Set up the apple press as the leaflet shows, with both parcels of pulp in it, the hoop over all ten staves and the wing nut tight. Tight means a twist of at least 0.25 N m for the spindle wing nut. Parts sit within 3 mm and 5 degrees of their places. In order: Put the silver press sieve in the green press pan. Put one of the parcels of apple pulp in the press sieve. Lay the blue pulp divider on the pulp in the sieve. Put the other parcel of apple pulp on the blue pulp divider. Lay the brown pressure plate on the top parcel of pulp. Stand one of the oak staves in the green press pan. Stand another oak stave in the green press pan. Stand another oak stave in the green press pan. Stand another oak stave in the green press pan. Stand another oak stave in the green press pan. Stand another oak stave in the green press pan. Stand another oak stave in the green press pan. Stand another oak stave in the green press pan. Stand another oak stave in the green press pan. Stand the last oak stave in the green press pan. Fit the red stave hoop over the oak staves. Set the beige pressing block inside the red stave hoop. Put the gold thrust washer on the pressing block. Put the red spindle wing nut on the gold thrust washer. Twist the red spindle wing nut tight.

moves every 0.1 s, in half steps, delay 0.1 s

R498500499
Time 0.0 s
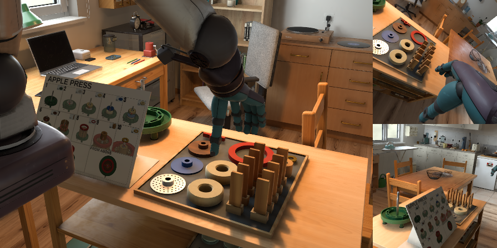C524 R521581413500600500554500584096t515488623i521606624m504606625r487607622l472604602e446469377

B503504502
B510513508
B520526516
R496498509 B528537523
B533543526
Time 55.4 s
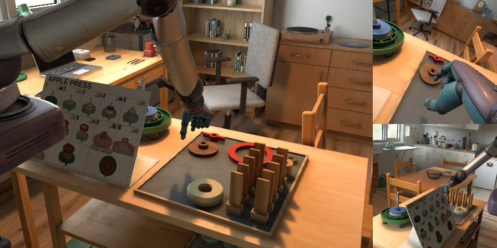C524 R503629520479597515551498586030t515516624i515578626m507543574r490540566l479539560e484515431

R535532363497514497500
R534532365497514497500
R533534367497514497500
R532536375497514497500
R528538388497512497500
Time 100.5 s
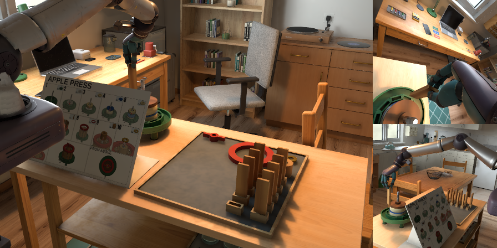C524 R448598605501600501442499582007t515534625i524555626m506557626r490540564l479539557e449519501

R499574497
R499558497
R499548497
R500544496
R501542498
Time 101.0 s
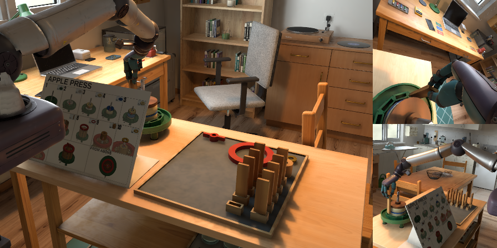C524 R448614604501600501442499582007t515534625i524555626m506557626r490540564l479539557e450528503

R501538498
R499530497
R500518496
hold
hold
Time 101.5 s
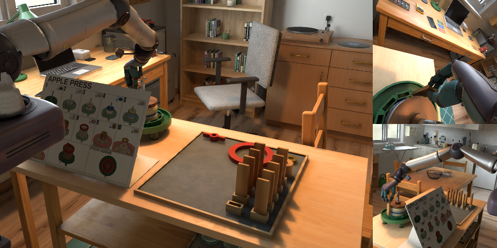C524 R448621605501600501442499582007t515534625i524555626m506557626r490540564l479539557e451533504

hold
hold
R501500498
R499502497
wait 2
Rt500502500
Rt500501500i500499500
Rt500499500i500501500m500501500
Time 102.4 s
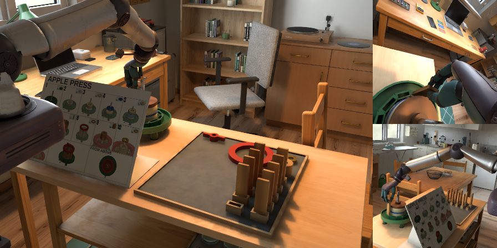C524 R448621604501600501442499582007t515534625i524555626m506557625r490540564l479539557e451533504

Rt500497500i500504500m500504500
Rt500495500i500506500m500506500
Rt500493500i500512500m500509500r500500501l500500501
Rt500496500i500509500m500506500r500500502l500500502
hold
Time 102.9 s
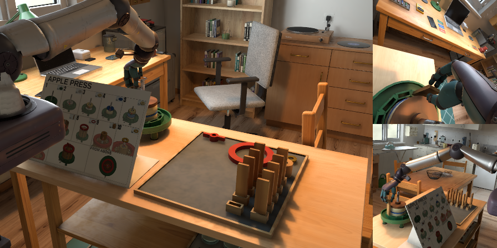C524 R448622604501600501442499582022t515527625i524563626m506564625r490540564l479539558e451533504

Rt501501500
hold
R501494498
R501476498
R502452496
R504418495
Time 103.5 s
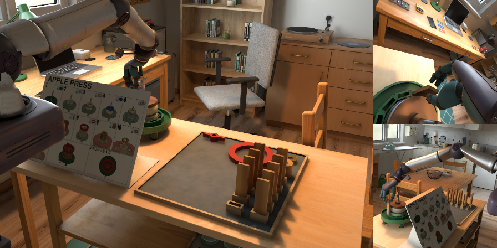C524 R448620605501600501442499582024t515527625i524567626m506566625r490540566l479539559e451533504

R511392489500502500500
R531382476500508500500
R555388462500514500500
R580408446499520502500
R597428436499524502500
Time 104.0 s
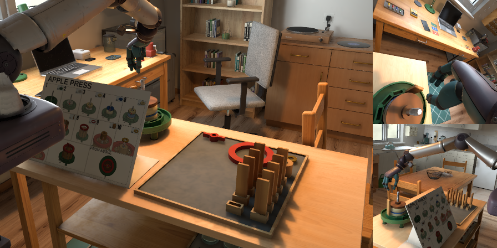C524 R453599601501600502447499585024t515527625i524567626m506566625r490540566l479539559e452519498

R606450427499528502500
R608466417500530500500
R603480406500530500500
R598492398500528500500
R590502392500528500500
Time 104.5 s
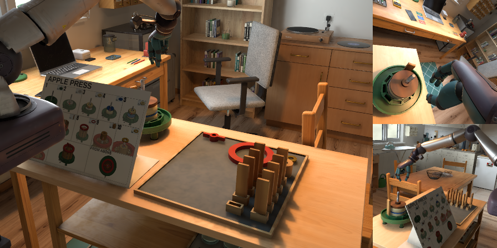C524 R475590585501600502465499594024t515527625i524567626m506566625r490540566l479539559e459506484

R583510387498528499500
R577514385498526499500
R575518381499526502500
R573520381499526502500
R569524379500526500500
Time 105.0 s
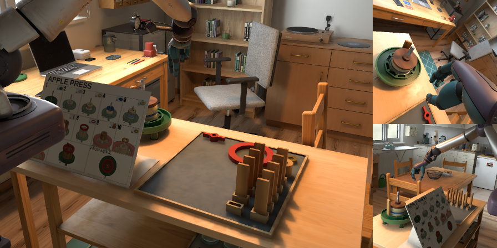C524 R492593562501600501483499599024t515527625i524567626m506566625r490540566l479539559e465498468

R567524378500526500500
R565526378500524500500
R563528377498524499500
R561530378498524499500
R559532377497524501500
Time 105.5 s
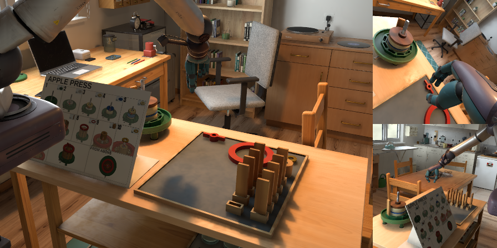C524 R506599537501600501501499600024t515527625i524567626m506566625r490540566l479539559e469495451

R559532377499524502500
R559532377500524500500
R559532377500526500500
R559530377500524500500
R557532376500524500500
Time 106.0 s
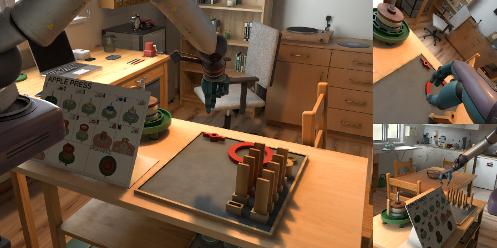C524 R518605514500600501517499598024t515527625i524567626m506566625r490540566l479539559e473496435

R557532376500524500500
R557532376500524500500e507518440
R559532377498524499500e506520444
R558532379498524499500
R553534388498522499500
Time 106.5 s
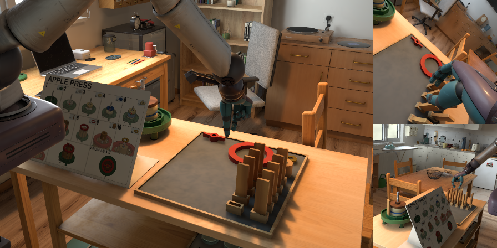C524 R532612487500600500536500593024t515527625i524567626m506566625r490540566l479539559e475500421

R545536400500520500500
R531536430
R516532461500508500500
R504520484
hold
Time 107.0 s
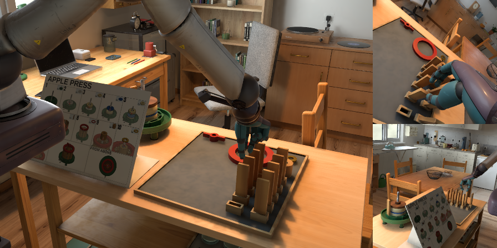C524 R540619471500600500545500589024t515527625i524567626m506566625r490540566l479539559e476506411

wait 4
R497498501
R497496503
hold
hold
hold
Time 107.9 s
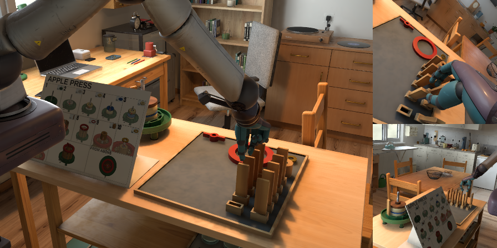C524 R540620471500600500546500589024t515527625i524567626m506566625r490540566l479539559e477507411

R496516498
R496532498
R496544498
R498546499
R498538499
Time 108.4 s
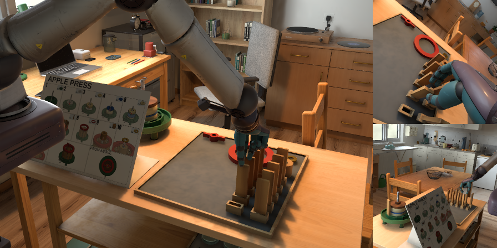C524 R540625471500600500546500589024t515527625i524567626m506566625r490540566l479539559e478510411

R498530499
hold
hold
hold
Rt500507500i500494500m500495500
hold
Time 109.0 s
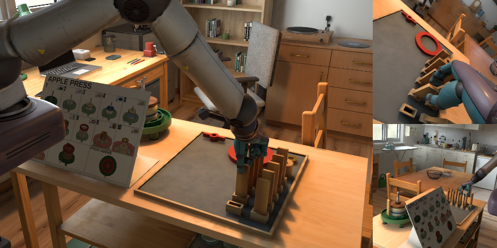C524 R540630471500600500546500589024t515527625i524567626m506566625r490540566l479539559e480514410

Rt500507500i500493500m500495500
Rt500507500i500493500m500495500
Rt500506500i500494500m500495500
Rt500506499i500493499m500495499
R496496498i499496499m500498500
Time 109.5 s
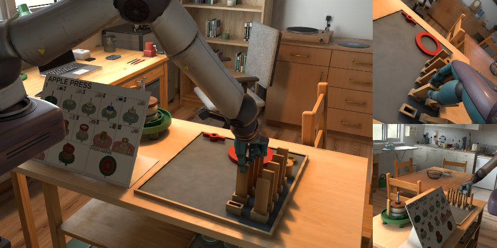C524 R540630471500600500546500589007t515536626i524558626m506559626r490540566l479539559e480514410

R496480498m500499499r500500499l500500499
R498460499
R498436499
R495422502r500500499l500500499
R479418509
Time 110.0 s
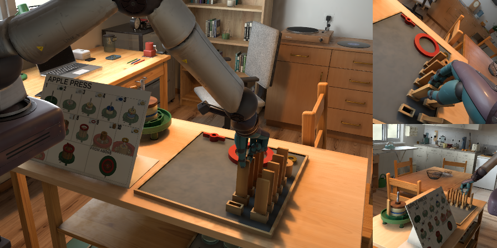C524 R540625471500600500546500589007t515536625i524557626m507559626r490540565l479539558e479510410

R460422518
R433436533
R410450545
R394460554
R388464556
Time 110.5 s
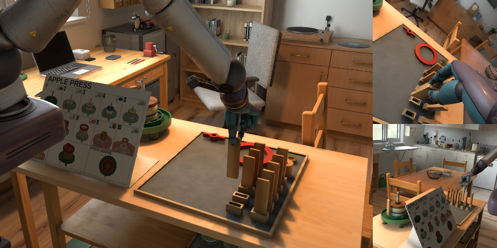C524 R531611475500600500546500589007t515536625i524557626m507559626r490540564l478539558e471497413

R391466555
R396468553
R410472545
R430478534
R457486521
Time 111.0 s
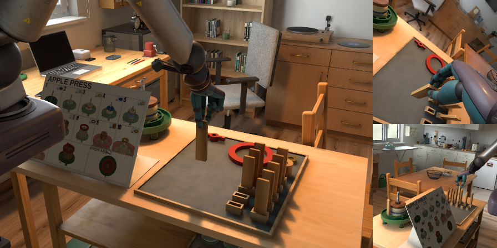C524 R510604486500600500546500589007t515536625i524557626m507559626r490540564l478539558e462486417

hold
hold
R496498498
hold
hold
hold
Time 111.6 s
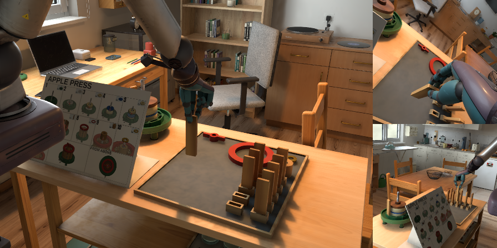C524 R504602489500600500546500589007t515536625i524557626m507559626r490540564l478539558e459483418

R492492519500504500500
R487482542500510500500
R477470573500520500500
R470464594500526500500
R466462599500528500500
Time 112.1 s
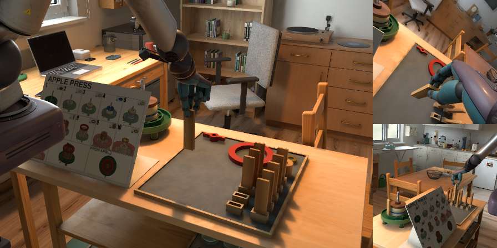C524 R502600496500600500552500585007t515536625i524557626m507559626r490540564l478539558e457481424

R466464594501528498500
R468466589501526498500
R469470580501524498500
R469472576500524500500
R468474573500524500500
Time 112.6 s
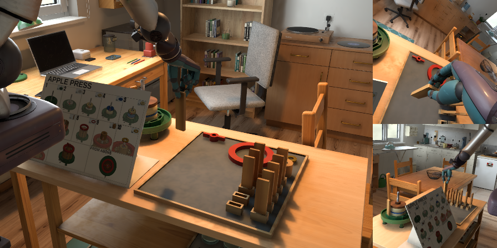C524 R496594515499600500567500574007t515536625i524557626m507559626r490540564l478539558e443473450

R466474573501524498500
R464476572501522498500e391510602
R467478571501522498500e392518594
R463480574500524500500e386528594
R458478582500530500500e371544598
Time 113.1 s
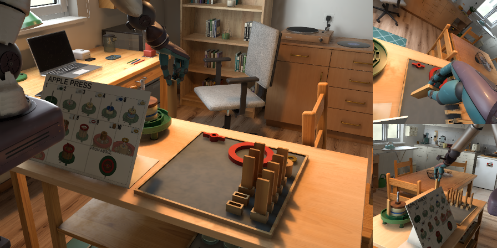C524 R490589529499600500578500563007t515536625i524557626m507559626r490540564l478539558e422474472

R449478594501536498500e354562602
R439476602501540498500e342584602
R431478610501544498500e340604595
R424480612501546498500
R420484610501548498500
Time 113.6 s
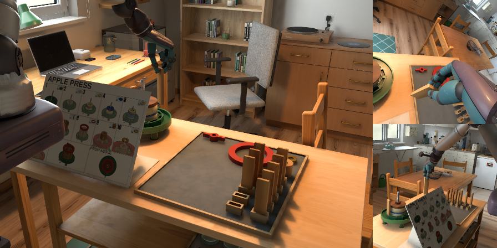C524 R478585550499600501592500538007t515536625i524557626m507559626r490540564l478539558e393486493

R417488607501548498500
R417492602501548498500
R418496600500548500500
R418498600500548500500
R418498600502548501500
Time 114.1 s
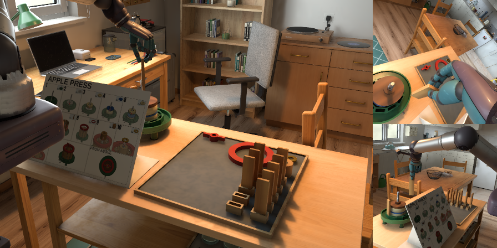C524 R460583573501600501600499505007t515536625i524557626m507559626r490540564l478539558e373510505

R419500599502548501500
R423502592502544501500
R433508579500538500500
R453514552500526500500
R474520526499516502500
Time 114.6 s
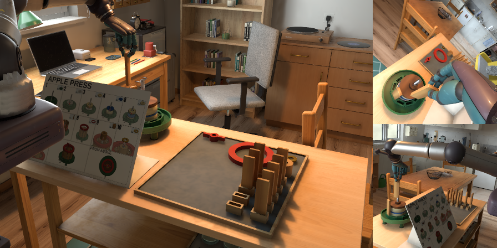C524 R444584593502600501597498474007t515536625i524557626m507559626r490540564l478539558e380527514

R490516509
hold
hold
R502498496
hold
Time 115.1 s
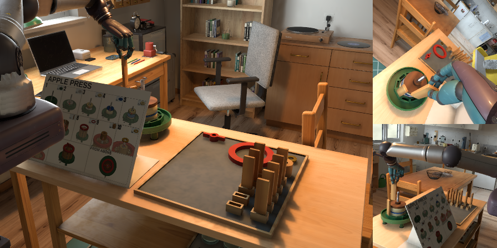C524 R442587595501600500595499469007t515536625i524557626m507559626r490540564l478539558e386532516

hold
R504508495502500501500
R507522494503500499500
R507548494
R504572495
R502592496
R502600496e500558506
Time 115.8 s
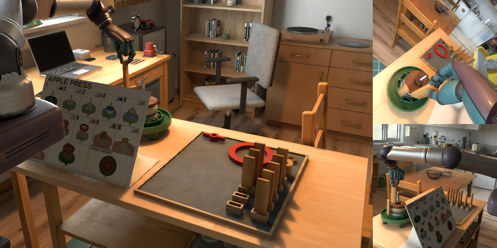C524 R443593595501600501595499469007t515536625i524557626m507559626r490540564l478539558e385535517

R502590496e502554505
R502574496e505546504
R500558496e505538504
R500550496
R502544496
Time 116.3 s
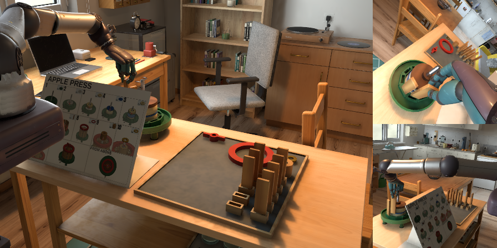C524 R443610595501600501595499469007t515536625i524557626m507559626r490540564l478539558e385544518

R502542496
R502536496
R500530496
R501518498
hold
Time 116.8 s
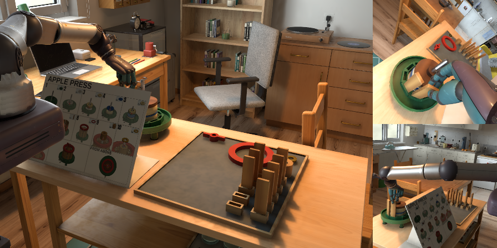C524 R443620595501600501595499469007t515536625i524557626m507559626r490540564l478539558e386550518

R502502496
hold
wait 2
Rt501503499i500498499
Rt499500500i500499500m500500501
Rt500498500i500502500m500502500
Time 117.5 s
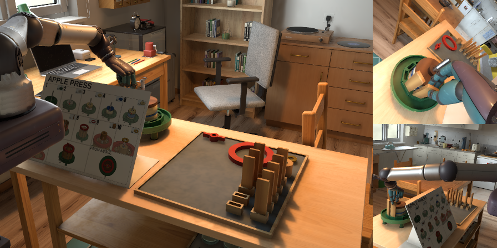C524 R443621595501600502595499469007t515536625i524557626m507559626r490540564l478539558e386550518

Rt500496500i500505500m500505500
Rt501489499i500510499m500510499
Rt500491499m500507499r500500501l500500501
Rt500495499m500503500
Ri500501500m500499500r500500502
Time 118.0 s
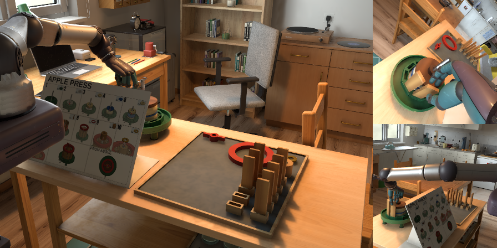C524 R443621595501600501595499469026t515526625i524566625m507568625r490540565l478539558e386550518

R502486496t500501500l501500501
R502464496
R505432493
R510402487500496500500
R526390469500490500500
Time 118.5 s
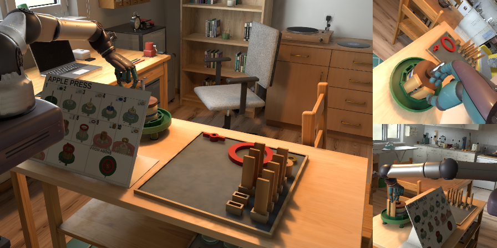C524 R443615595501600502595499469025t515527625i524567626m507566625r490540566l479539559e385547518

R549400442500480500500
R571424417500472500500e441414469
R585450399500468500500
R592468391500464500500
R596482388498462499500
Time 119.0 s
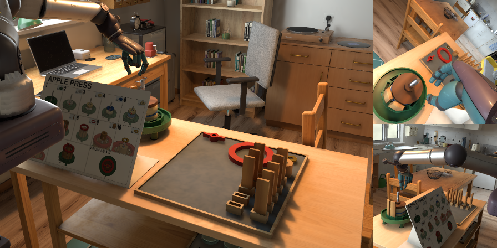C524 R453599584501600502599500483024t515527625i524567626m507566625r490540566l479539559e375530513

R596492386498462499500
R596498386499462497500
R596502388499462497500
R596506388501462498500
R596508388500462500500
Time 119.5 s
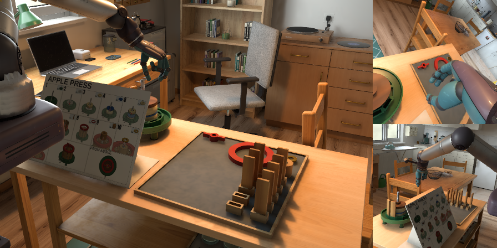C524 R475597559500600501599500513024t515527625i524567626m507566625r490540566l479539559e379511507

R596510388500462500500
R593512393498464499500
R587512399500466500500
R582514406500468500500
R578512411501468498500
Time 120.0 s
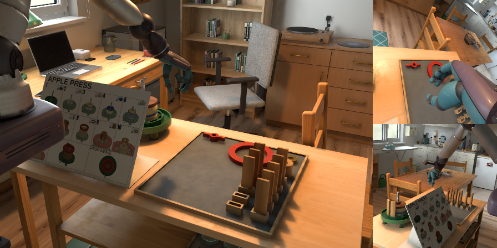C524 R494600537499600500592500538024t515527625i524567626m507566625r490540566l479539559e409490497

R573514416501470498500
R573514417501472498500
R570516418500472500500
R573518417500472500500
R576522414502470501500
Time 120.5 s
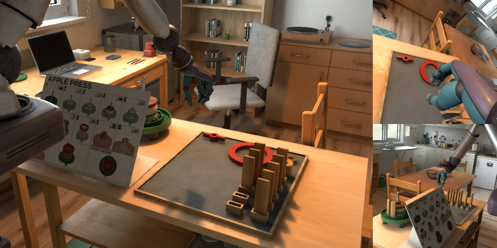C524 R509604521500600500582500557024t515527625i524567626m507566625r490540566l479539559e442482474

R581526408502468501500
R586528401502466501500
R590530396502464501500
R591530395502464501500e588584328
R592532391503464499500e570594340
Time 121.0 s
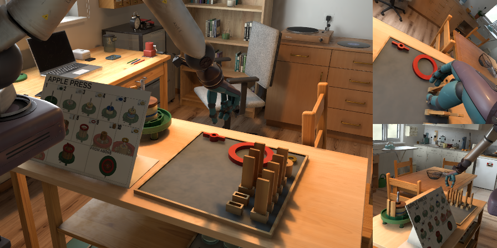C524 R527610502500600499566501575024t515527625i524567626m507566625r490540566l479539559e467490441

R588534396503466499500e554598362
R580538405501468498500e544600386
R560536427500476500500
R536536454500486500500
R514526477
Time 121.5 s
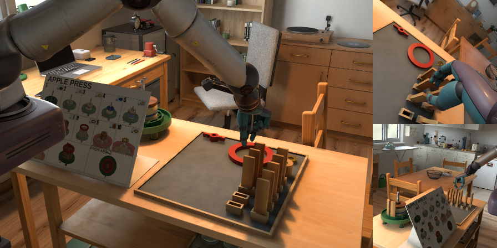C524 R544618483500600500548500588024t515527625i524567626m507566625r490540566l479539559e479510415

R503516493
hold
R499500497
hold
hold
R498514499
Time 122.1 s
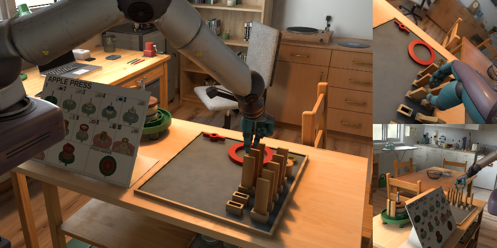C524 R545620481500600500546500589024t515527625i524567626m507566625r490540566l479539559e481514412

R499530497
R499544497
R498544499
R498538499501498498500
R496528500
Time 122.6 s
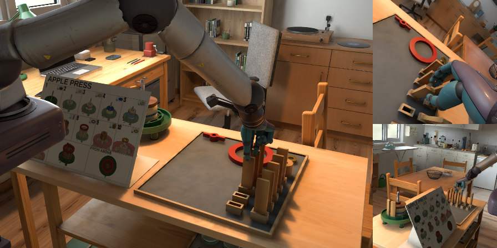C524 R545626481500600500547500588024t515527625i524567626m507566625r490540566l479539559e483519412

R498516499
hold
hold
hold
Rt500506500i500494500m500495500
hold
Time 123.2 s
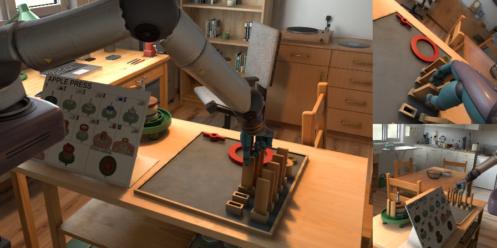C524 R545630481500600500546500589024t515527625i524566626m507566625r490540566l479539559e484522411

Ri500494500m500495500
Rt500505500i499494500m500495500
Rt500505500i500494500m500495500
Rt500505500i500494500m500495500
Rt500501500i500498500m500495500
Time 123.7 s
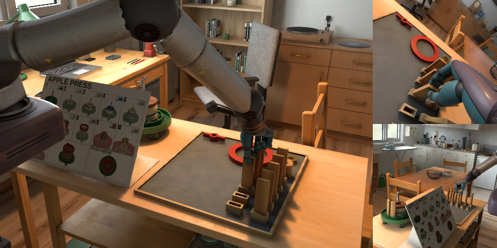C524 R545630481500600500546500589009t515535625i524558626m507559625r490540566l479539559e484522411

Rt500503499i499497499m500499499
R496488498r500500499l500500499
R496470498r500500498
R498446499
R498426499
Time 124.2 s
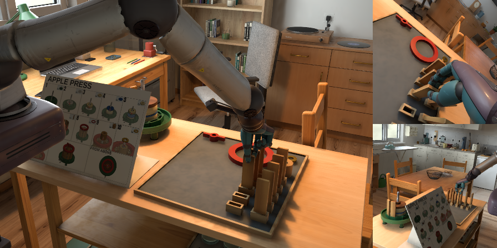C524 R545628481500600500546500589007t515534625i524556626m507557625r490540565l479539559e483521411

R488418504
R471418512
R446430527
R421444541
R401456552
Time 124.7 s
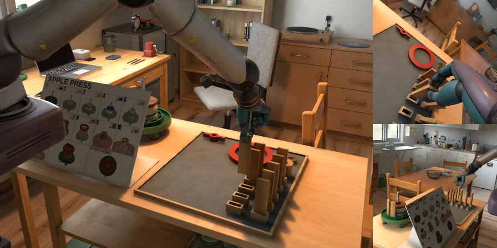C524 R540613484501600500546499589007t515535625i524556626m507558625r490540564l479539558e478508412

R391462555
R388464556
R391466555
R402470549
R419476538
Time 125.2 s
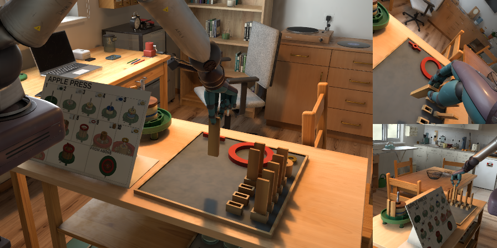C524 R519605495501600500546500589007t515535625i524556626m507558625r490540564l479539558e469493419

R444482525
R469490513
hold
hold
R498498499
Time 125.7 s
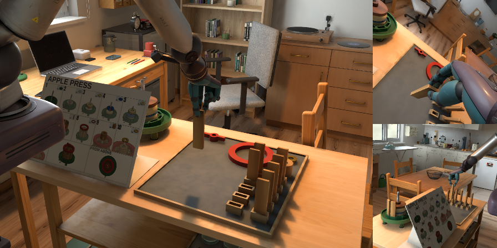C524 R510602499501600500546500589007t515535625i524556626m507558625r490540564l479539558e464487424

hold
R497496503
R491492518500498500500
R484486539500496500500
R474478569500492500500
R466472594500490500500
